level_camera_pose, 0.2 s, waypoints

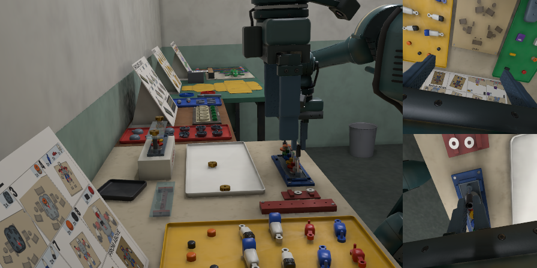R 240 326 1069, 0 100 0, -100 0 -2, 12. L 94 124 527, 0 100 0, -1 0 -100, 110. Base. Camera 429, -1 26 97, 100 4 0
R560582517500600500400500498012 L524531382500600500499500400110 B500500500

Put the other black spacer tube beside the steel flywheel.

R560582517500600500400500498000
